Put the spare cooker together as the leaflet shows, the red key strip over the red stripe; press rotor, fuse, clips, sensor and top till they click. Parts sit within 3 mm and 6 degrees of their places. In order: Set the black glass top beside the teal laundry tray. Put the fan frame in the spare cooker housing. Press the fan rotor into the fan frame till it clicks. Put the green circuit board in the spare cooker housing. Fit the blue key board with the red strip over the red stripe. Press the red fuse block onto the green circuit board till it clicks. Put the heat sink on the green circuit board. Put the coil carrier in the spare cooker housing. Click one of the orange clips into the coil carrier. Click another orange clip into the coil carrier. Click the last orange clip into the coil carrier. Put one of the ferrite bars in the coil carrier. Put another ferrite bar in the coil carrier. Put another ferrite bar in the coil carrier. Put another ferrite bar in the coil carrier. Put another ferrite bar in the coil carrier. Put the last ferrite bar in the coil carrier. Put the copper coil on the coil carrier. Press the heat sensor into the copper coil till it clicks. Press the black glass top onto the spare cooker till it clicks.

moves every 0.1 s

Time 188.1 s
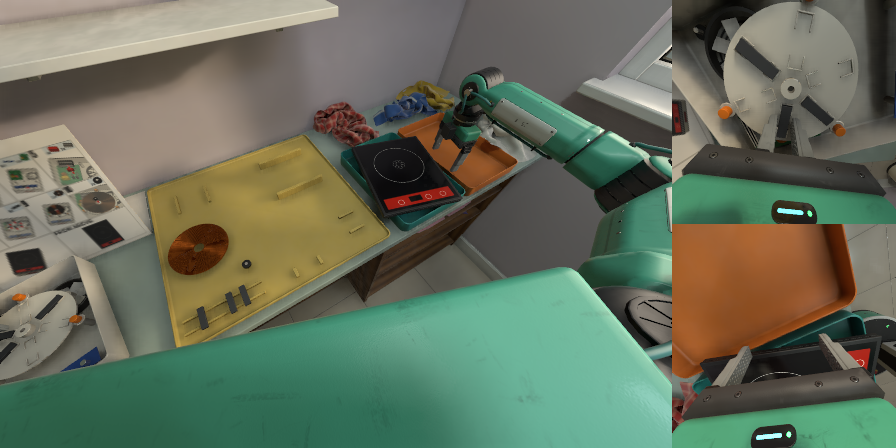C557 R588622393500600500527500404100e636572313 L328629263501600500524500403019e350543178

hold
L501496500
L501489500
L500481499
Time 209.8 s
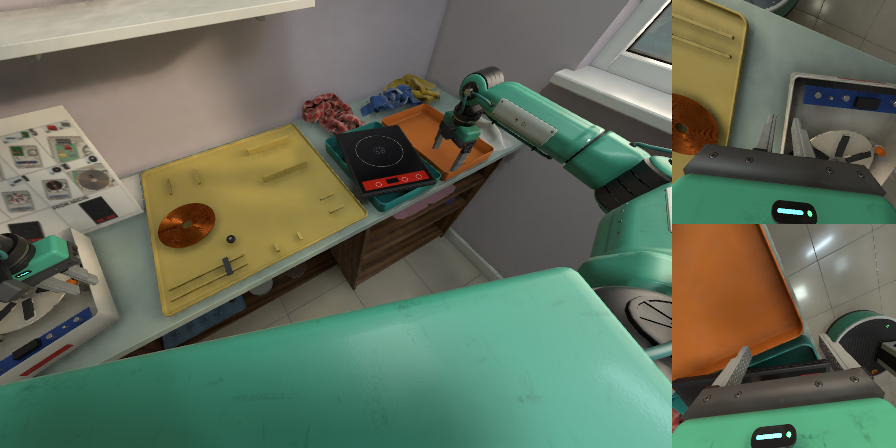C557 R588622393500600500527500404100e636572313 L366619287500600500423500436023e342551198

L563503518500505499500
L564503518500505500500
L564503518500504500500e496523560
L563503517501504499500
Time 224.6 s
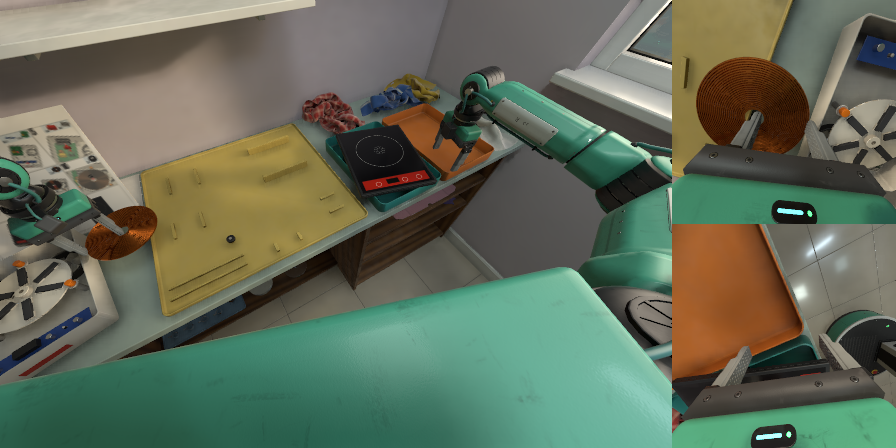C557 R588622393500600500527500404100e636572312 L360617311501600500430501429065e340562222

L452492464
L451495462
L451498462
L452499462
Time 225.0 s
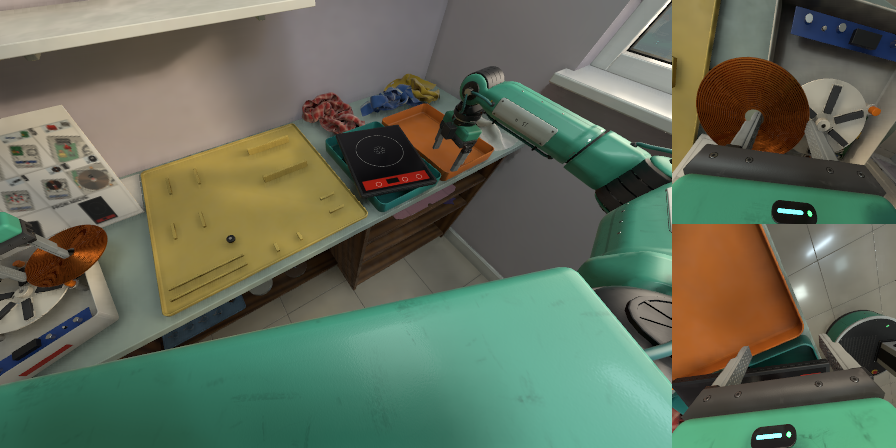C557 R588622393500600500527500404100e636572312 L338616295501600500430501429064e341553204

L453501463
L455503465e506489478
L462506470
L471508477
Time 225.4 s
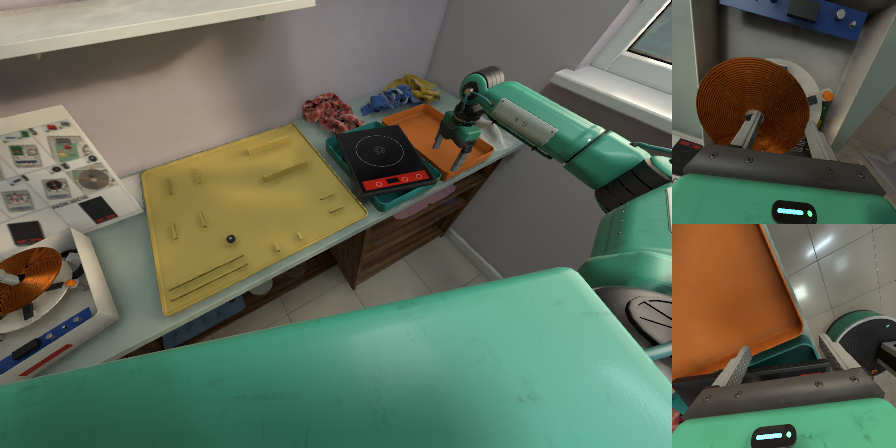C557 R588621393500600500527500404100e636572313 L320619281501600500430501429065e344547193

L483510485
L491511492
L497508497
L500504499
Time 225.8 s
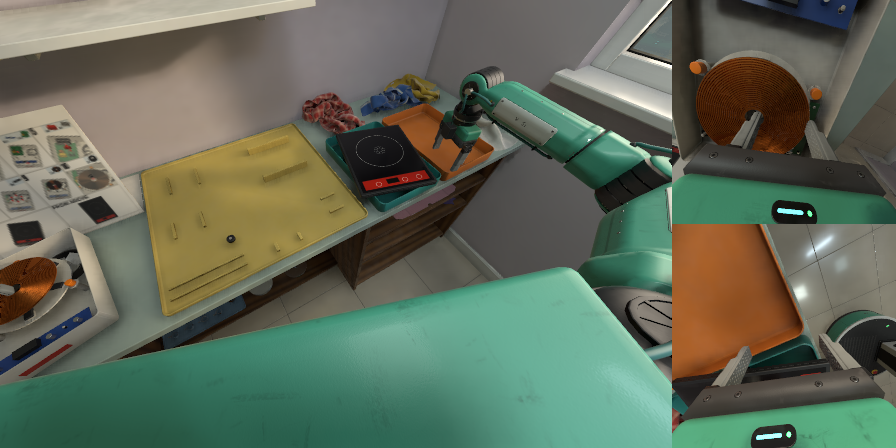C557 R588622393500600500527500404100e636572313 L316624278500600500430500429064e345546192

L501502499
L502501499
hold
L501498499
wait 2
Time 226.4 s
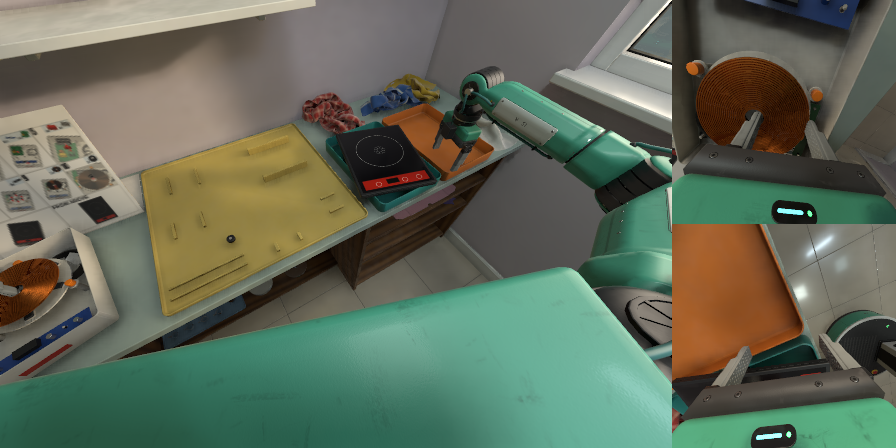C557 R588622393500600500527500404100e636572313 L316625278500600500430500429064e344546192

hold
hold
hold
L502498500
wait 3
L501499499
L501501499
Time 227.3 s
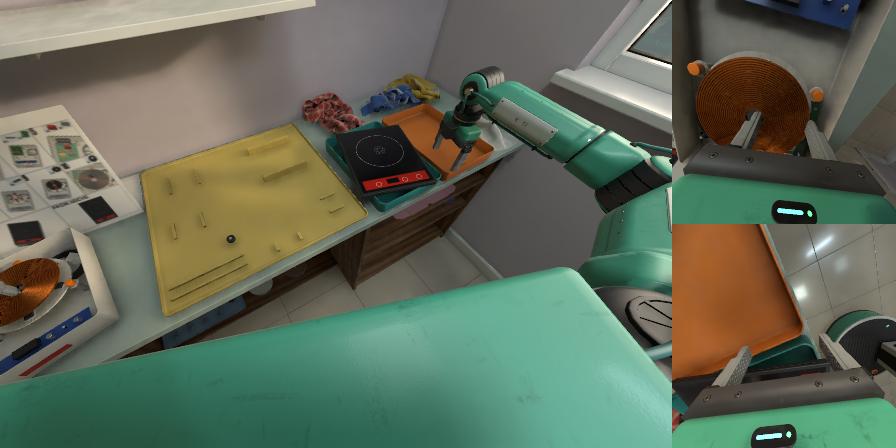C557 R588622393500600500527500404100e636572313 L317625278500600500430500429064e344546192

L501502500
L501502500
L501501499
L501500499
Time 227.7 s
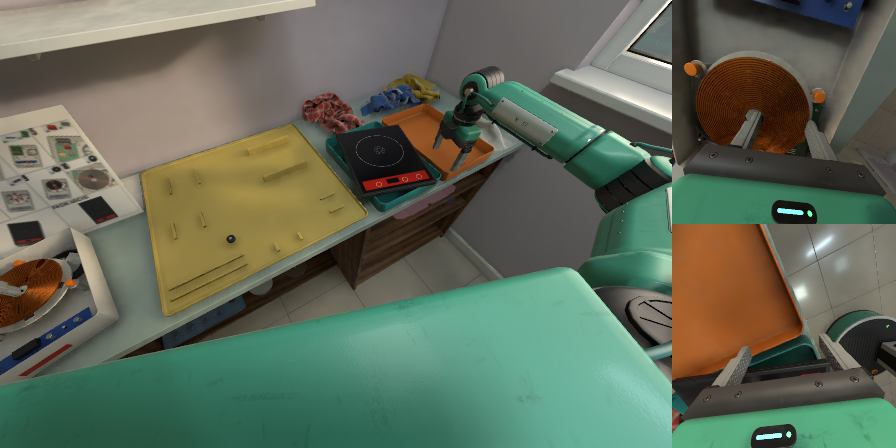C557 R588622393500600500527500404100e636572313 L317626278500600500430500429064e344546193

L501501499
hold
L500498499500500500500
hold
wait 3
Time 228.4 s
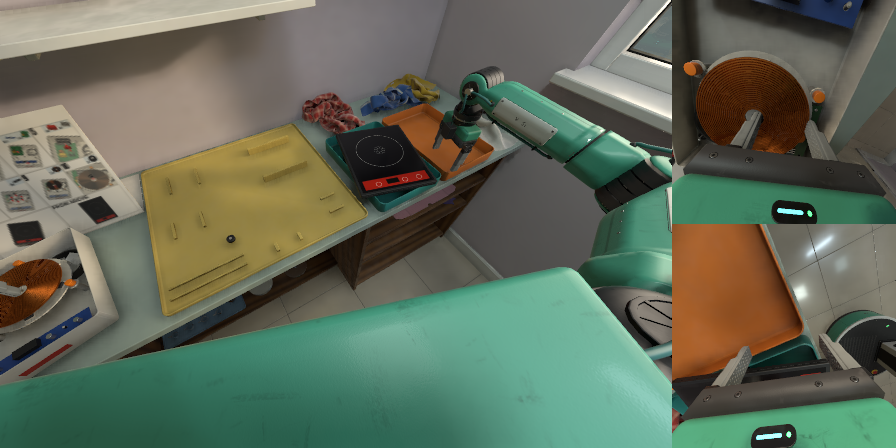C557 R588622393500600500527500404100e636572313 L317626278500600500430500429065e344546193

hold
L501499500500500500514
L501499499500500500509
L502499500
hold
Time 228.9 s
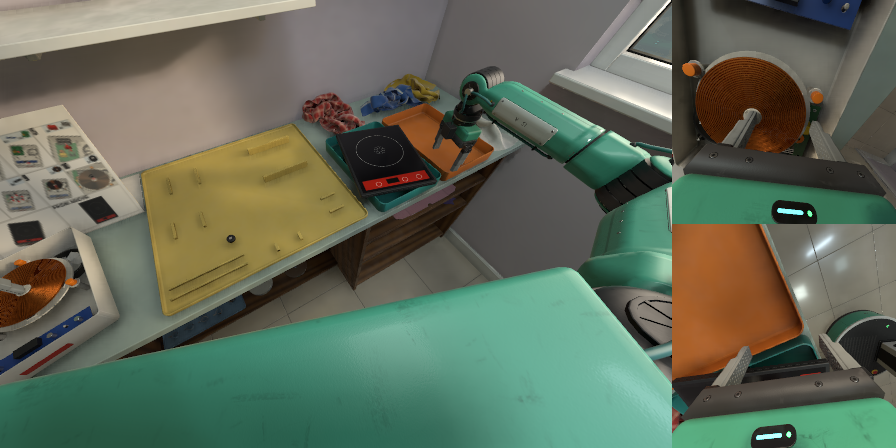C557 R588621393500600500527500404100e636572313 L317626278500600500430500429079e344546193

hold
hold
hold
hold
L501492499500500500460
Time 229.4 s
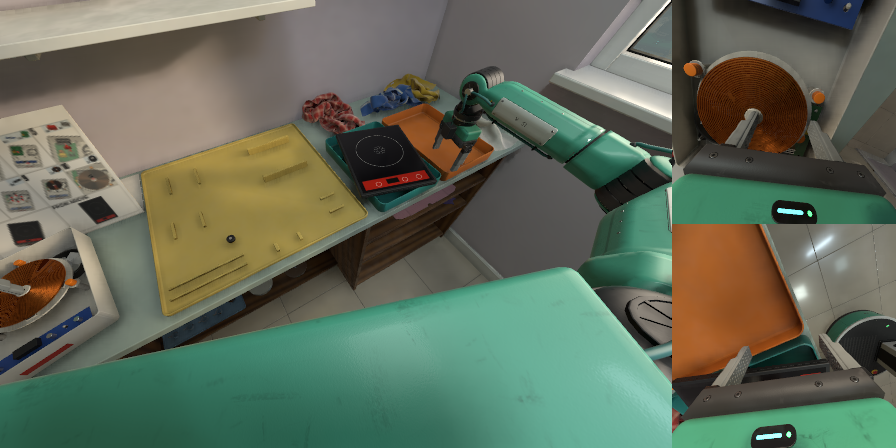C557 R588622393500600500527500404100e636572313 L317626278501600500430500429074e344546193

L503484500500500500460
L513480504500500501480
L525481510
L541488516500500500500
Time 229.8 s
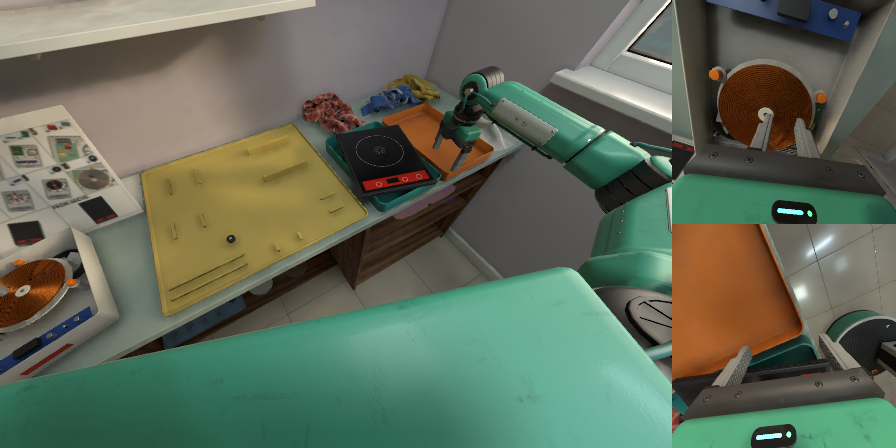C557 R588621393500600500527500404100e636572313 L322619281500600500430500429032e345545192

L555496522
L561501524
L561502524
L560502524
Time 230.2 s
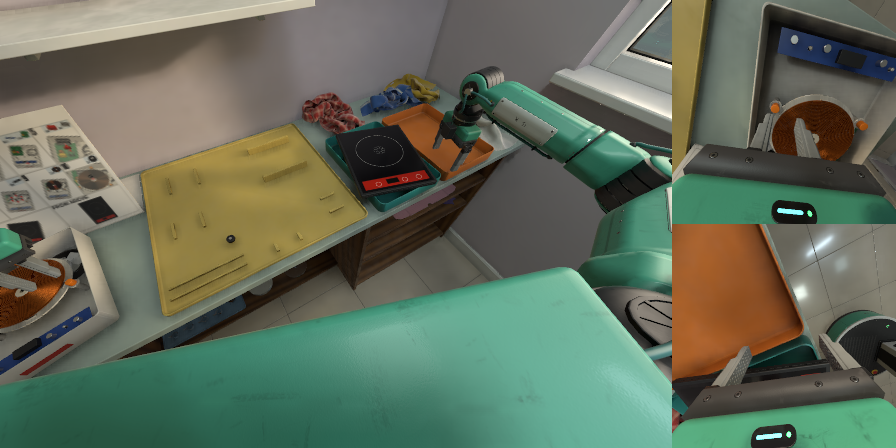C557 R588622393500600500527500404100e636572313 L347619291500600500430500429032e342549199

L561502524
L561503525
L559503525
L560502525e499527551
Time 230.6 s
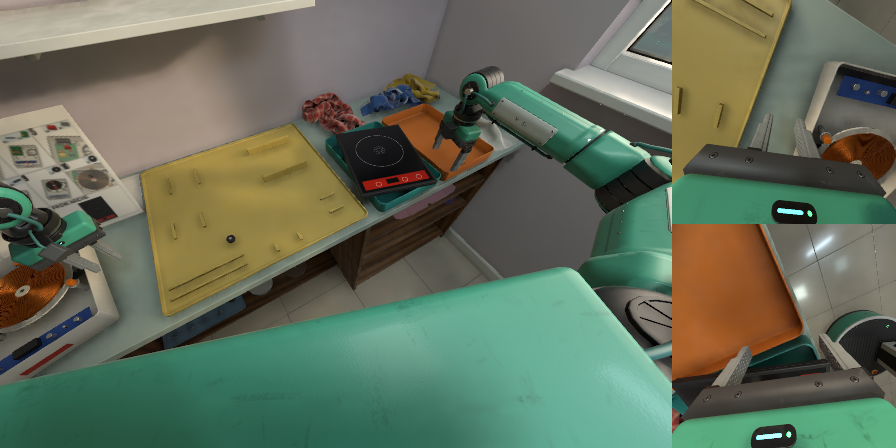C557 R588622393500600500527500404100e636572313 L373620302500600500430500429032e340560215

L560502524e502526553
L560503524e507526558
L561504524e512525562
L560504524
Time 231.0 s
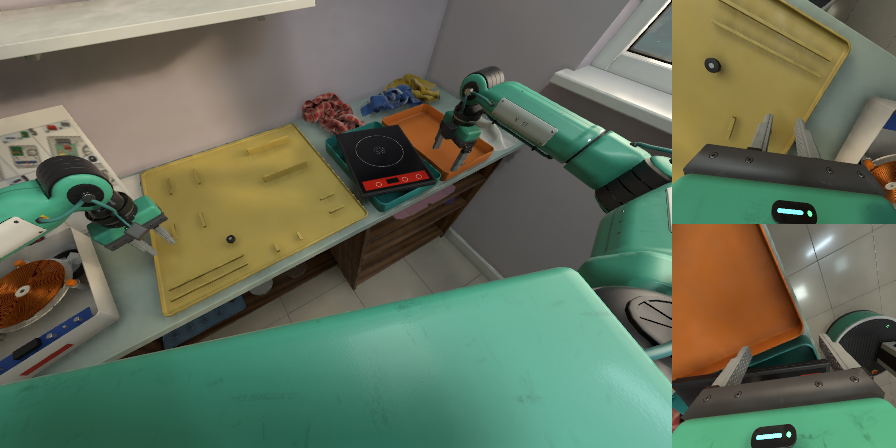C557 R588622393500600500527500404100e636572312 L399622313500600500430500429032e342571240

L558504523
L552505520
L543507517
L533513512
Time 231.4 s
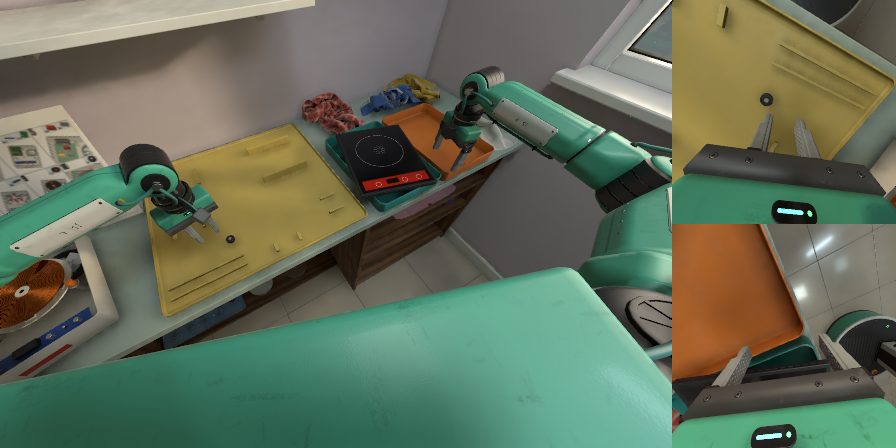C557 R588622392500600500527500404100e636572312 L420624321500600500430500429032e351580263

L523518508
L512517504
L503513500
L499507499
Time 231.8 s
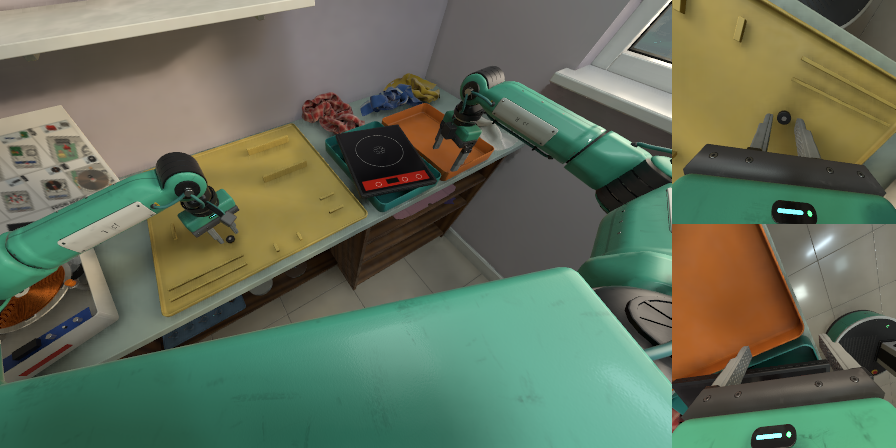C557 R588622392500600500527500404100e636572312 L428631325500600500430500429032e355585268

hold
hold
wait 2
L499500499
L498500499
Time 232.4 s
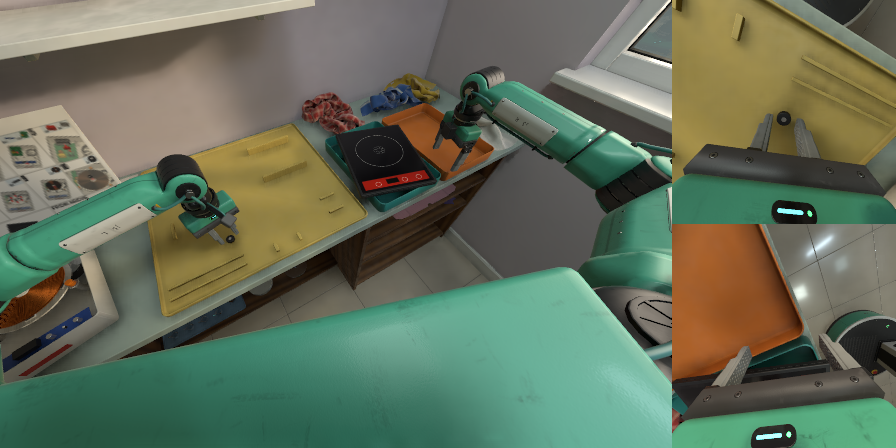C557 R588622392500600500527500404100e636572312 L428632325500600500430500429032e355585267

hold
hold
hold
L500502499
L500505500
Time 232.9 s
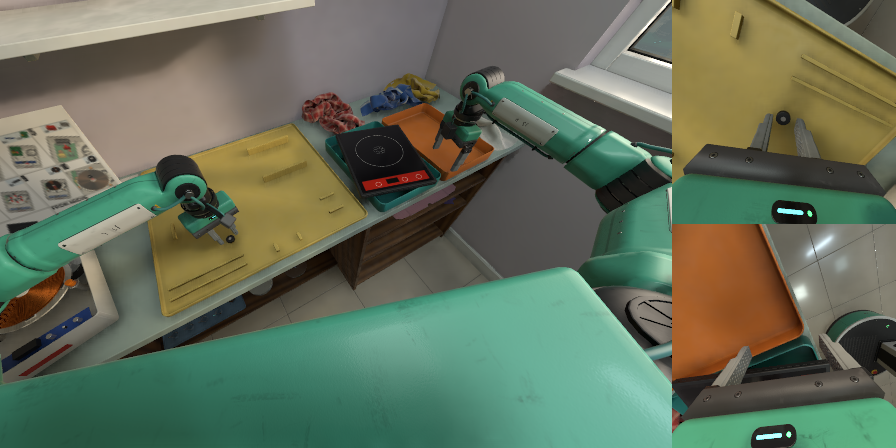C557 R588622392500600500527500404100e636572312 L428632325500600500430500429032e355585267

L500506500
L499506500
L499505499500501500500
L500504499
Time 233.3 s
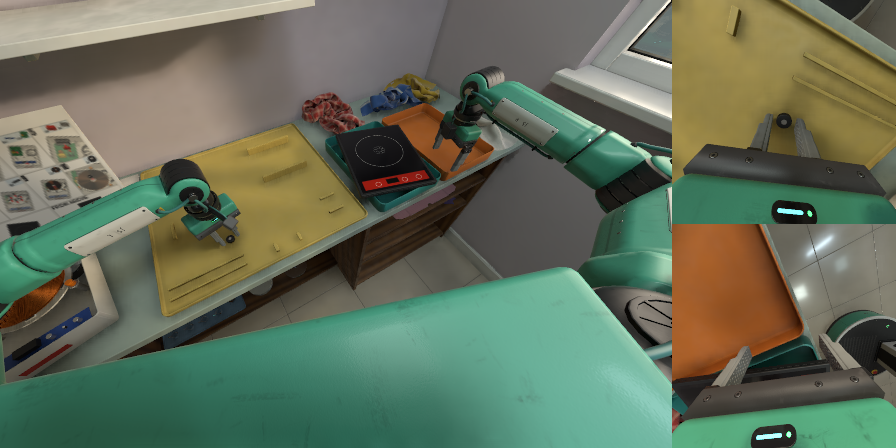C557 R588622392500600500527500404100e636572312 L428635325500600500430500429032e355586267

hold
hold
L499499499500500500467
hold
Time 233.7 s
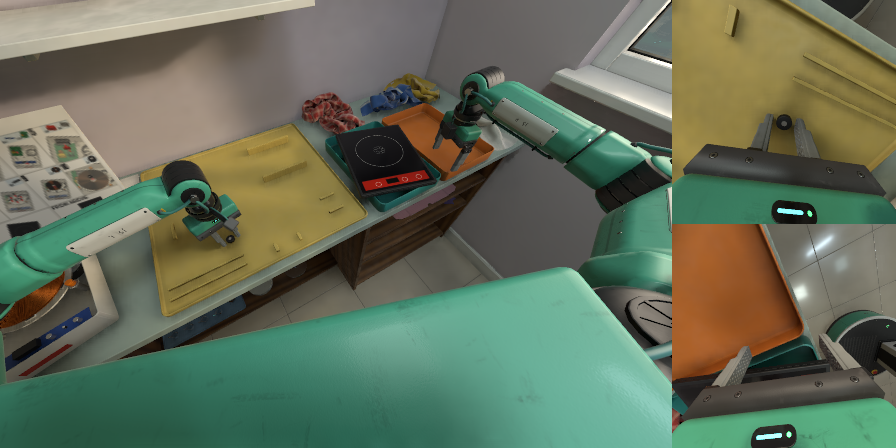C557 R588622392500600500527500404100e636572312 L428636325500600500429500429022e355586267

hold
L500499499
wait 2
L500492499
L499483499
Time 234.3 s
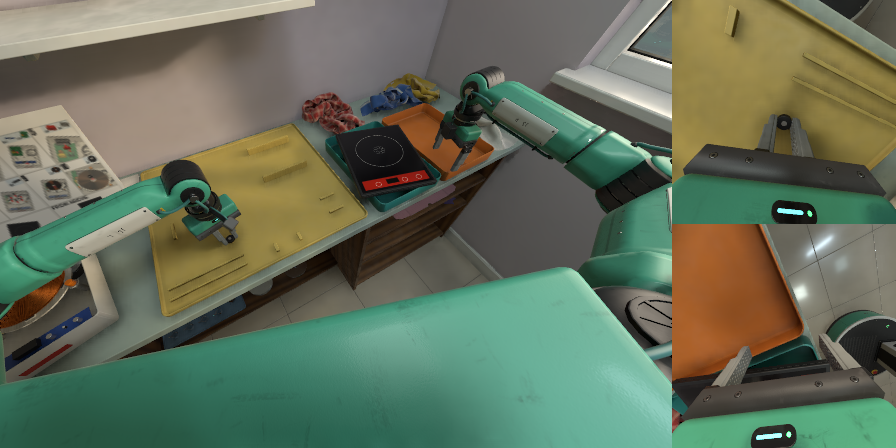C557 R588622392500600500527500404100e636572312 L428636325500600500429500429020e355586267

L498476499
L495472497
L484474493
L471481488
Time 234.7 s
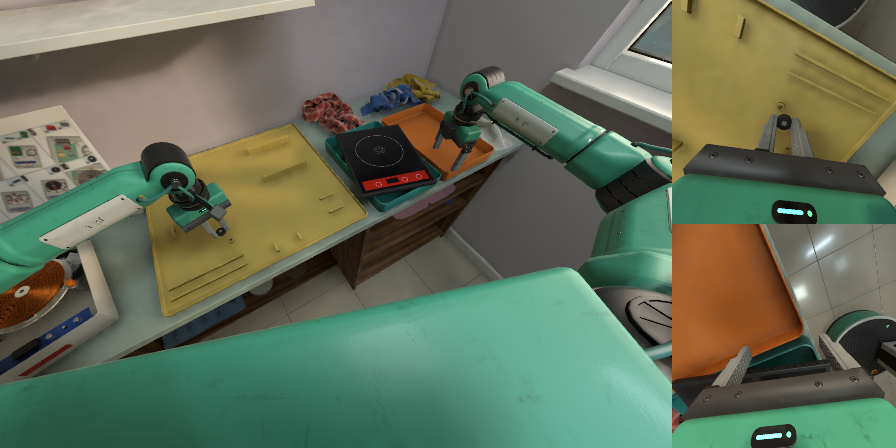C557 R588622392500600500527500404100e636572312 L426625325500600500429500429020e353581266

L457487483
L447492479
L442495477
L441496477
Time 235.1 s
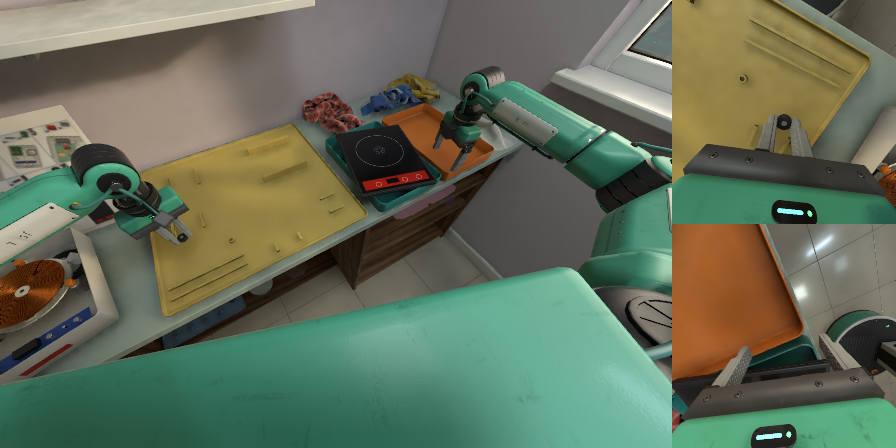C557 R588622392500600500527500404100e636572312 L403620316500600500429500429020e344573245

L441496477
L442496478
L442497478
L442497477
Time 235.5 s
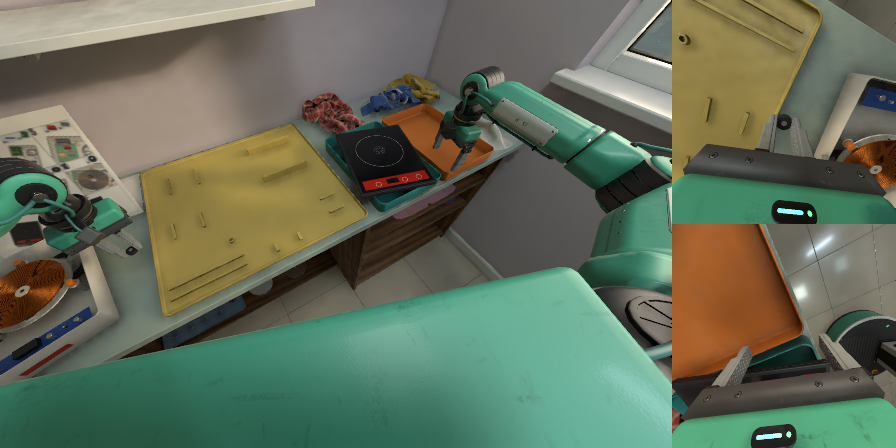C557 R588622393500600500527500404100e636572312 L381619308500600500429500429020e340563222

L441496476
L442496477
L442496477
L443496478
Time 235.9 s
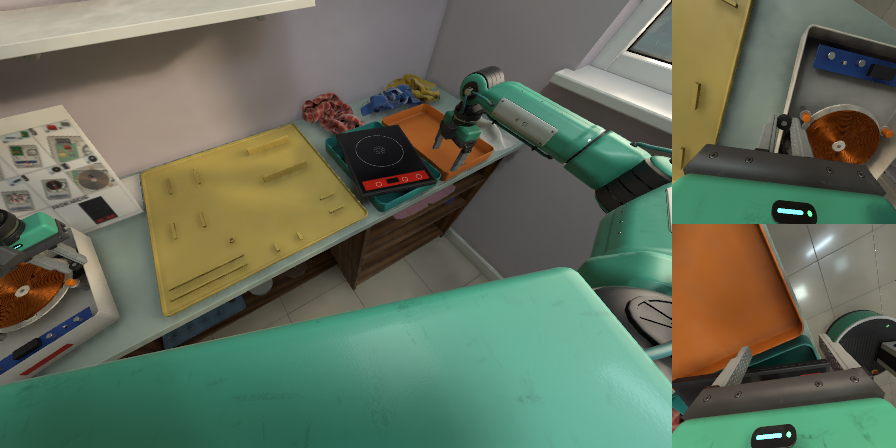C557 R588622393500600500527500404100e636572313 L352618297500600500429500429020e341553205

L445497479
L450499480
L458502482
L467504486e501500494
